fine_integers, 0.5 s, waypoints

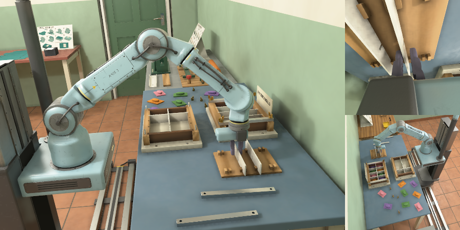R 658 -89 43, 0 0 -100, -100 0 0, 15. Base. Camera 409 -1046 603, 3 92 -39, 100 -6 -7
65843,-8917,4266,-22155,22217,9,1499,0,0,0

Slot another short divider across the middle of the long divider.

65734,-8908,4249,-22151,22220,6,117,1,7,0
